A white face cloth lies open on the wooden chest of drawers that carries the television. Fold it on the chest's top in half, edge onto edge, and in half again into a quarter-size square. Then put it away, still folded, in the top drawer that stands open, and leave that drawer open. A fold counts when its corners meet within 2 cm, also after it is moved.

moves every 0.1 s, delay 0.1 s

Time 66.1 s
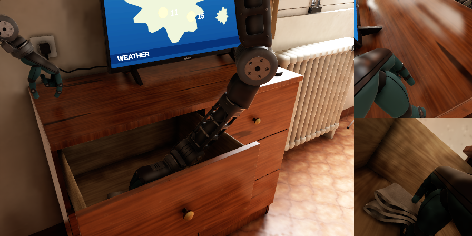C528 R473658413453585476424447461029t515517625i515577625m506543574r490540566e553552426 L397589460485598491415482450028t515483625i515423626m506457574r490460566e327480414

R509492505
R510487505
R507481504
R504475502
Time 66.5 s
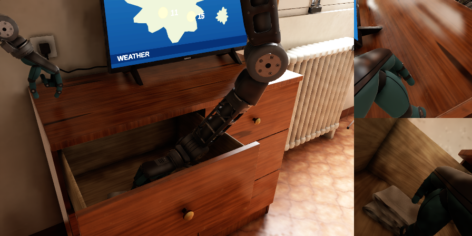C528 R477653415453585476424447461029t515517625i515577625m506543574r490540566e561550427 L397589460485598491415482450028t515483625i515423626m506457574r490460566e327480414

R500474500
R498476498
R498485498
hold
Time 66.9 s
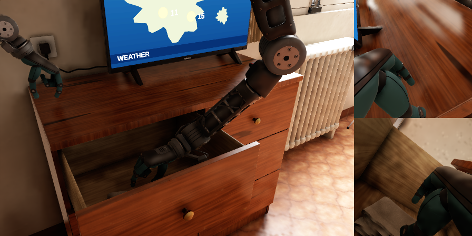C528 R477644414453585476424447461029t515517625i515577625m506543574r490540566e569546429 L397589460485598491415482450028t515483625i515423626m506457574r490460566e327480414

hold
hold
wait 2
R499497500 L500497500
R499492500e500492500 L500492500e500491500
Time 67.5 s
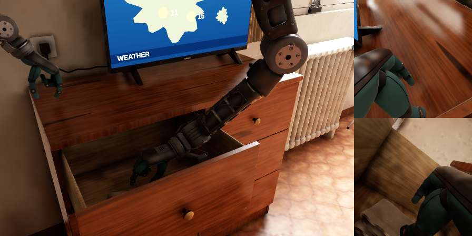C528 R476643414453585476425447461029t515517625i515577625m506543574r490540566e569546428 L397589460485598491415482450028t515483625i515423626m506457574r490460566e327480414

R500486501e499485499 L500485500e500485500
R501480501e500479499 L500480500e500480500
R500476500e503477500 L500476500e500477499
R500474499e504476501 L500474500e500475499
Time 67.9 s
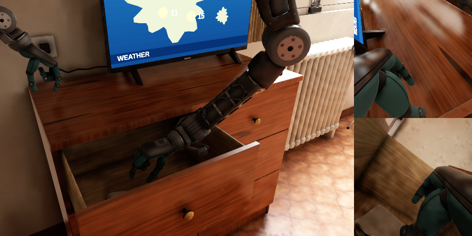C528 R476635414453585476425447461029t515517625i515577625m506543574r490540566e570538428 L397581460485598491415482450028t515483625i515423626m506457574r490460566e327472413

R500475500e503477501 L500475501e500476499
R500477500e501478500 L500478500e500478500
R500479500e500479500 L500479500e500478500
R500480500e499480500 L500480499e500479500
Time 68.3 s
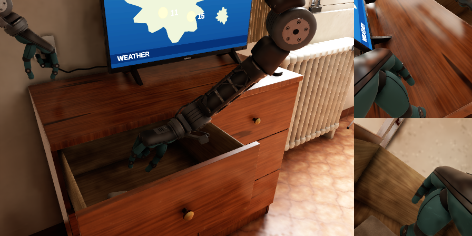C528 R476625414453585476424447461029t515517625i515577625m506543574r490540566e571529429 L397571460485598491415482450028t515483625i515423626m506457574r490460566e327462413

R500480500e500479500 L500479500e500479500
R500480500e499479500 L500480500e500480500
R500480500e499479500 L500480500e500479500
R500479500e500479500 L500479500e500479500
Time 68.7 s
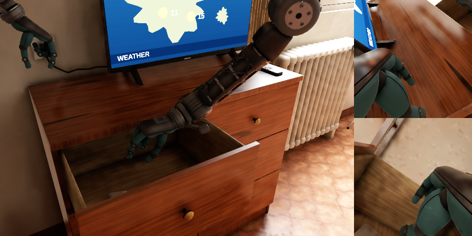C528 R476617414453585476424447461029t515517625i515577625m506543574r490540566e571520429 L397562460485598491415482449028t515483625i515423626m506457574r490460566e327454413

R500479500e500479500 L500479500e500479500
R500479500e500479500 L500480500e500479500
R500479500e500479500 L500479500e500479500
R500479500e500479500 L500479500e500479500
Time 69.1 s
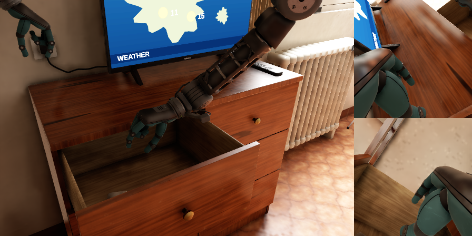C528 R476608414453585476425447461029t515517625i515577625m506543574r490540566e571511429 L397553460485598491415482450028t515483625i515423626m506457574r490460566e327445413

R500480500e499479500 L500480500e500479500
R500480500e499479499 L500480500e500480500
R500482500e497480499 L500482500e500481500
R500487500e495483499 L500487501e500485501
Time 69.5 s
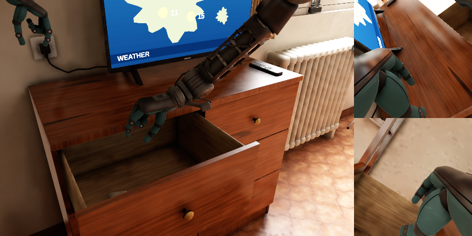C528 R476600414453585476425447461029t515517625i515577625m506543574r490540566e570502428 L397545460485598491415482449028t515483625i515423626m506457574r490460566e327436413

R500493500 L500493500
L500498500
hold
hold
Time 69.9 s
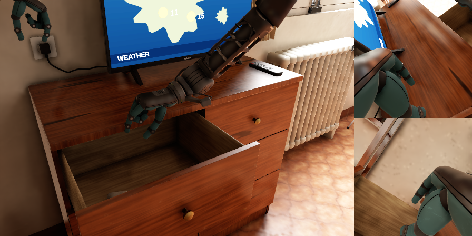C528 R477598414453585476424447461029t515517625i515577625m506543574r490540566e569500428 L397544460485598491415482450028t515483625i515423626m506457574r490460566e327435414

hold
hold
R500500500
hold
